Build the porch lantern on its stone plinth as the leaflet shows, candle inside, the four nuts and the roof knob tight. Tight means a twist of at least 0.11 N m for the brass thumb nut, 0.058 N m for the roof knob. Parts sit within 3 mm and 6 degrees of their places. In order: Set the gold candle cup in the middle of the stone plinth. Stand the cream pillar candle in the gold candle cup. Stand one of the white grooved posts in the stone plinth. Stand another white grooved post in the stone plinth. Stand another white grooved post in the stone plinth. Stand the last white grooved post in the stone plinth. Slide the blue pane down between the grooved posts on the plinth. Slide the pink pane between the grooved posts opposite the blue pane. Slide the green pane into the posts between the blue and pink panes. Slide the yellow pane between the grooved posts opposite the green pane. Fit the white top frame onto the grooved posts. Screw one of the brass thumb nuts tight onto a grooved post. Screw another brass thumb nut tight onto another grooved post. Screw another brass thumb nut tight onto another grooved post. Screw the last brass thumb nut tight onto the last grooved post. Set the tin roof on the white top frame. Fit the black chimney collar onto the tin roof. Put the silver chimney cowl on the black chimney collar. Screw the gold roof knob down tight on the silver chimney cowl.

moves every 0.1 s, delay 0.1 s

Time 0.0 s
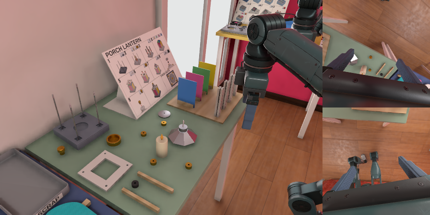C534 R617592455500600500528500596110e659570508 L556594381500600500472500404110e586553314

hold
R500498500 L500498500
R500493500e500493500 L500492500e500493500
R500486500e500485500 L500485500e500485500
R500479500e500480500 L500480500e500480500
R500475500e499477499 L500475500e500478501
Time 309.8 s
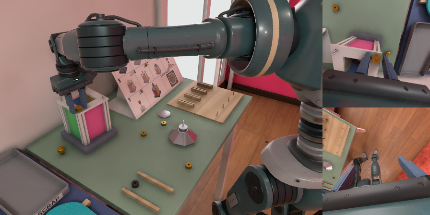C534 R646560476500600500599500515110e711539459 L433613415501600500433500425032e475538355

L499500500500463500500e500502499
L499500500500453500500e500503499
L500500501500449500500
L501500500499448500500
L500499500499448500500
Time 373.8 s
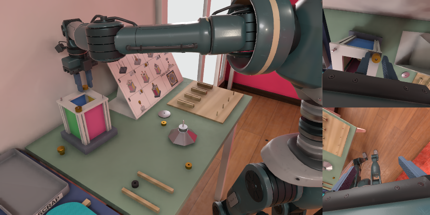C534 R646560476500600500599500515110e711538459 L430613450501600500557500582032e470547387

L500500499500449500500
L500500499500449500500
L500499500500448500500
L500499501499449500500
L500500501499449500500
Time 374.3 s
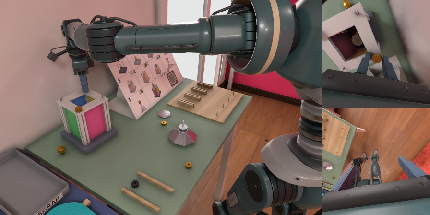C534 R645560476500600500599500515110e711538459 L430613450501600501463500593032e470547387

L500500501500449500500
L500500500500449500500
L500499500500451500500
L499499500500461500500
L499500500500471500500
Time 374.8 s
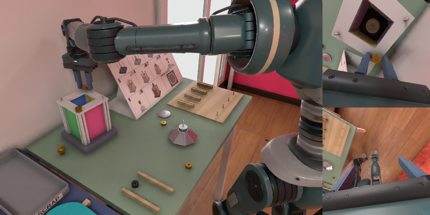C534 R645560476500600500599500515110e711538459 L430613450500600500402500522032e470547387

L500501500500484500500
hold
hold
L500500500500501500480
hold
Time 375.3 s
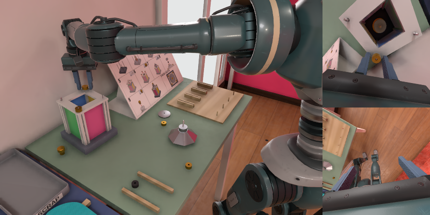C534 R646560476500600500599500515110e711538459 L430613450500600500400500495032e470547387

hold
hold
hold
hold
L500500500500501500500
L500500500500509500500
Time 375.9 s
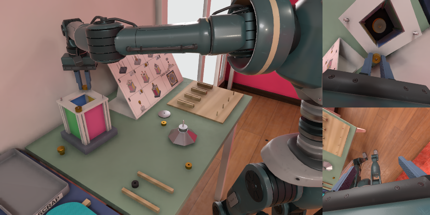C534 R646560476500600500599500515110e711538459 L430613450500600500400500495020e470547387

L500500500500520500500
L500500500500531500500
L500499500500540500500
L500499500500544500500
L500499500500544500500
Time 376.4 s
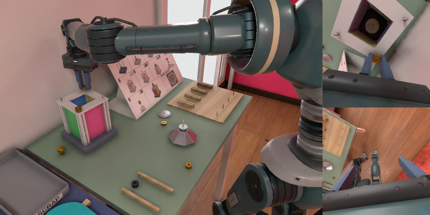C534 R645560476500600500599500515110e711538459 L430613450500600500408500540020e470547387

L500499500500545500500
L500499500500545500500e499496500
L500499500500544500500
L500499500500544500500
L500499500500544500500
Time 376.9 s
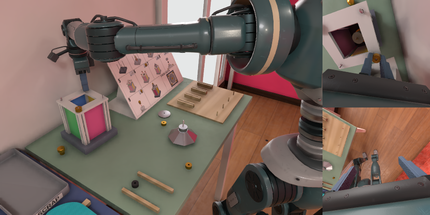C534 R645560476500600500599500515110e711538459 L430613450500600500470500595020e470546387

L500499500500545500500
L500499500500545500500
L500499500500545500500
L500499500500545500500
L500499500500544500500
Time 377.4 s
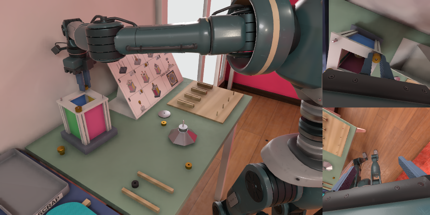C534 R645560476500600500599500515110e711538459 L430613450500600500553500585020e470547387

L500499500500545499500
L500499500500545499500
L500499500501545500500
L500499500501545500500
L500499500500545500500
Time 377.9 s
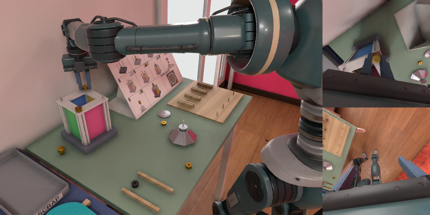C534 R645560476500600500599500515110e711538459 L430613450500600500599500516020e470547387

L501499500500544500500
L501499500500544500500
L500499500500545500500
L500499500500545499500
L500499500500545499500
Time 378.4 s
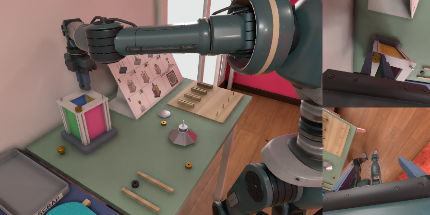C534 R645560476500600500599500515110e711538459 L430613450500600500577500436020e470547387

L500499500500545500500
L500499500500545500500
L500499500500544500500
L500499500500545500500
L500499500500545500500e499496500
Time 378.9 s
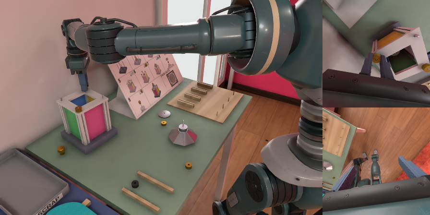C534 R645560476500600500599500515110e711538459 L430613450500600500501500400020e470547387

L500499500500543500500
L500499500500535500500
L500499500500525499500
L500499500500513499500
L500499500500504500500
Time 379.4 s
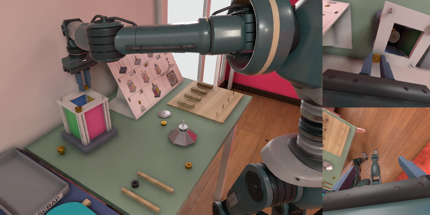C534 R645560476500600500599500515110e711538459 L430613450500600500436500424020e470547387

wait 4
L500498500
hold
hold
L500498500500500500514
L500498500500500500512
hold
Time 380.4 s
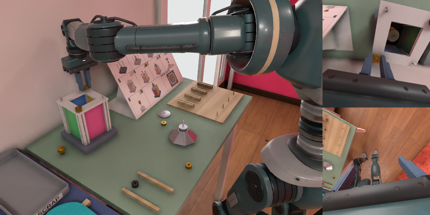C534 R645560476500600500599500515110e711538459 L430613450500600500433500426023e470547387

hold
L500501500500494500500
L500500500500484500500
L500500500500471500500
L500500500500458500500
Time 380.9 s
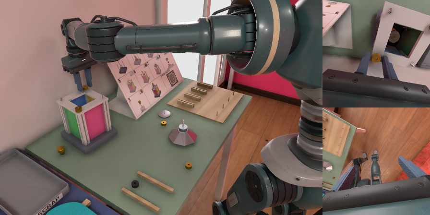C534 R645560476500600500599500515110e711538459 L430612450500600500442500419032e470547387

L500500500500451500500
L500500499500450500500
L500500499500449500500
L500500500500449500500
L500500500499449500500
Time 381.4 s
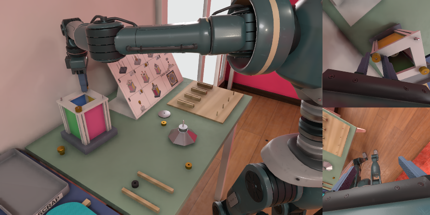C534 R646560476500600500599500515110e711538459 L430612449501600500527500404032e470547387

L500500500499449500500
L500500500500449500500
L501500500500449500500
L501500500500449500500
L500501500500448500500
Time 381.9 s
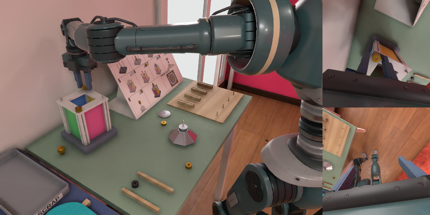C534 R646560476500600500599500515110e711538459 L430612450501600500595499469032e470547387

L499501500500449500500
L500500500499449500500
L500500500499449500500
L500500500500450501500
L500500500500449501500e499496499
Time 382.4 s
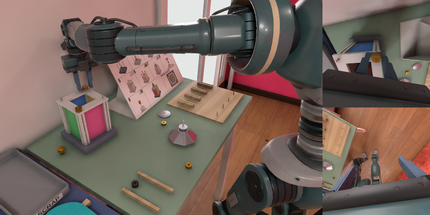C534 R646560476500600500599500515110e711538459 L430613450501600500578499562032e470547387

L500499500500449500500
L500499500500449500500
L500500499499449500500
L500500500500449500500
L500500500500449500500
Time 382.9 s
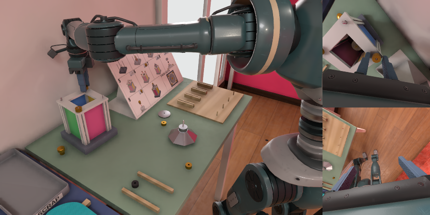C534 R645560476500600500599500515110e711538459 L430612450500600500491500600032e470547387

L500500500500449500500
L500500500500449500500
L500500500500450500500
L500500500500449500500
L500500500500455500500
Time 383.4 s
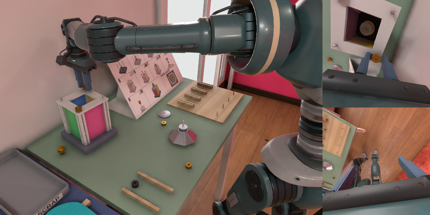C534 R646560476500600500599500515110e711538459 L430613450500600500413500549032e470547387

L500500500500465500500
L500500500500478500500
L500500500500491500500
hold
hold
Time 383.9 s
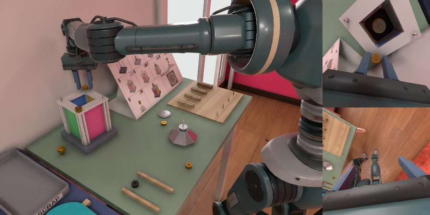C534 R646560476500600500599500515110e711538459 L430613450500600500400500495032e470547387

L500500500500500500480
hold
hold
hold
hold
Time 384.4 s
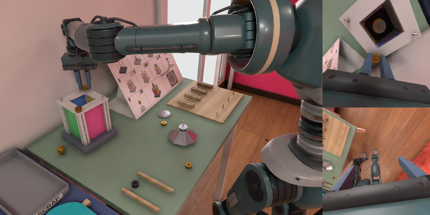C534 R646560476500600500599500515110e711538459 L430613450500600500400500495020e470547387

hold
L500500500500506500500
L500500500500515500500
L500500500500525500500
L500500500500536500500
L500500500500543500500
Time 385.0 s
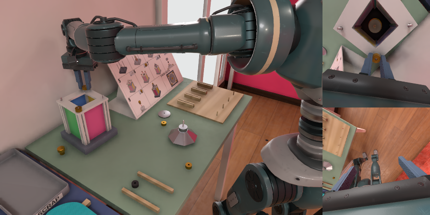C534 R645560476500600500599500515110e711538459 L430613450500600500403500524020e470547387

L501500500500544500500
L501500500500544500500
L501500500500545500500
L501500500500545500500
L501500500500545500500
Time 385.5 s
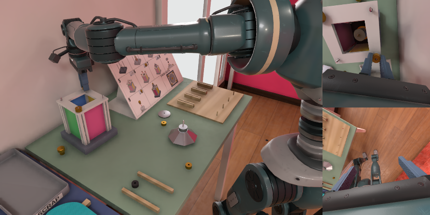C534 R645560476500600500599500515110e711538459 L430613450500600500454500589020e470547387

L501500500500545500500e499497501
L501500500500544500500e499496501
L501500500500544500500
L500500500500544500500
L500500500500545500500
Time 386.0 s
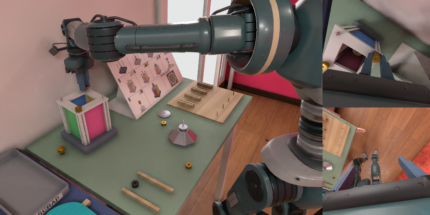C534 R645560476500600500599500515110e711538459 L430613450500600500537500593020e470546387

L500500499500545500500
L500500499500545500500
L500500499500545500500
L500499499500544500500
L500500499500545500500
